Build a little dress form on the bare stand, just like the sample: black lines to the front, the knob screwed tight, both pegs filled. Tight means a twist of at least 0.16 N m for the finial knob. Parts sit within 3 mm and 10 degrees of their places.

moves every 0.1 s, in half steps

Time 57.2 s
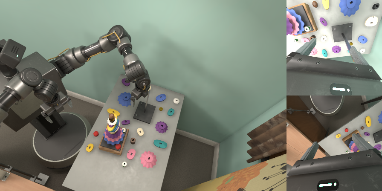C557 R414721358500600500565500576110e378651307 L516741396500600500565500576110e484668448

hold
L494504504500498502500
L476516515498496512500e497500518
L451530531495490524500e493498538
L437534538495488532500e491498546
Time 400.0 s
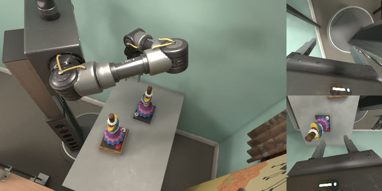C557 R504712411500600500400500509060e538616369 L410825444535593489433516428110e350708456

done
